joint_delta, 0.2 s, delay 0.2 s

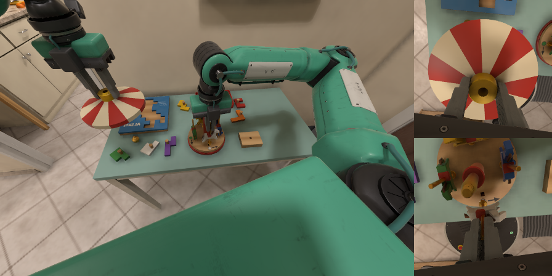R joints 92 44 -78 131 -80 99 -83, 408 -151 156, -1 0 -100, -16 -99 0, 5. L joints 111 33 -83 105 112 -102 56, 500 102 297, 0 0 -100, -34 -94 0, 34. Torso joints 511. Camera 124 -27 513, 55 -22 -81, -37 -93 0

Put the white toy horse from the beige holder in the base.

R486502491493474495480495 L500500500500500500500490
